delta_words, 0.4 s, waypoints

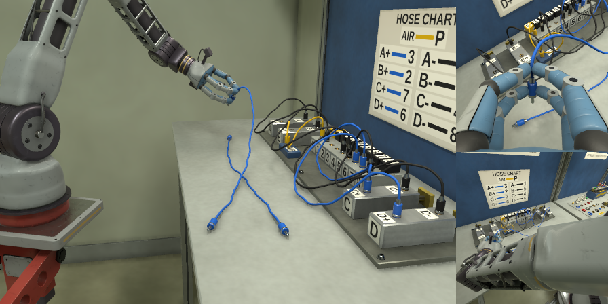R 12 228 1258, 84 50 -21, -35 21 -91, 0, tips 18 -8 148, 18 8 148, -18 12 147, -18 -13 147. Base. Camera 402, 0 32 95, 100 0 0

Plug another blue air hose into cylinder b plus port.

R right 109 up 16 near 2 tipnear 16 ccw 14 tipright 22 close 1t500514494i500480490m500482493r500518492 B500500500
